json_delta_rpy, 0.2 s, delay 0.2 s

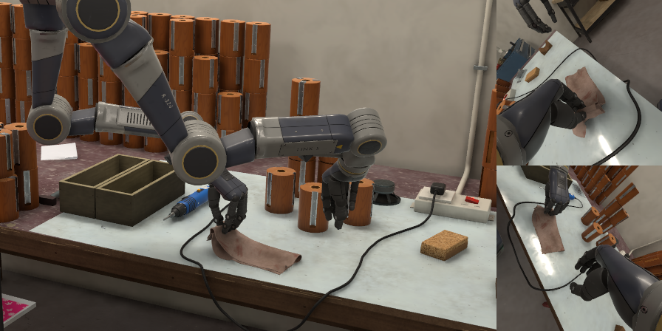R 566 -174 153, 5 -1 -100, 22 98 0, 29, tips 15 25 124, 21 69 125, 4 69 126, -13 69 122, -27 71 110. L 436 79 52, 0 0 -100, -60 80 0, 0, tips 14 -38 124, 22 -50 126, 4 -51 125, -13 -47 122, -28 -49 109. Camera -196 -1437 718, 39 87 -30, 92 -40 4

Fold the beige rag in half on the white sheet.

{"left": {"position": {"x": -0.5, "y": 0.2, "z": 0.1}}}
